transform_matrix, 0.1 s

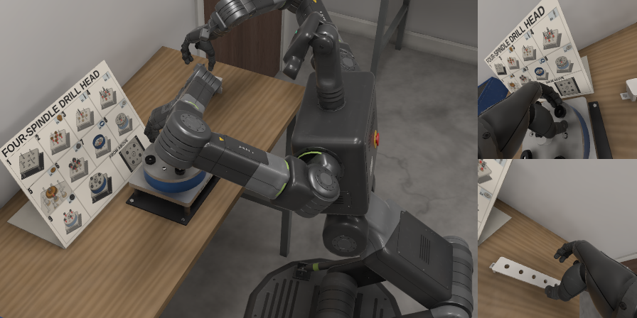R 461 -267 178, 0 2 -100, 94 -34 -1, 60, tips 14 9 124, 24 84 126, 6 84 125, -10 40 66, -21 40 59. L 472 15 127, -1 0 -100, -98 -18 1, 36, tips 15 -21 125, 24 -73 126, 6 -72 125, -10 -40 66, -21 -39 60. Camera -45 1357 1391, 17 -71 -68, -97 -23 0
right matrix: 0.343 0.939 -0.005 0.461 0.939 -0.343 0.023 -0.267 0.020 -0.012 -1.000 0.178; gripper: 0.060; thumb: 0.014 0.009 0.124; index: 0.024 0.084 0.126; middle: 0.006 0.084 0.125; ring: -0.010 0.040 0.066; little: -0.021 0.040 0.059
left matrix: 0.176 -0.984 -0.007 0.472 -0.984 -0.176 0.002 0.015 -0.003 0.007 -1.000 0.127; gripper: 0.036; thumb: 0.015 -0.021 0.125; index: 0.024 -0.073 0.126; middle: 0.006 -0.072 0.125; ring: -0.010 -0.040 0.066; little: -0.021 -0.039 0.060

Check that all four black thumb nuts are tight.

right thumb: 0.015 0.009 0.124; index: 0.023 0.085 0.125
left matrix: 0.176 -0.984 -0.007 0.473 -0.984 -0.176 0.003 0.016 -0.004 0.007 -1.000 0.127; gripper: 0.029; thumb: 0.015 -0.027 0.125; index: 0.024 -0.067 0.126; middle: 0.006 -0.067 0.126
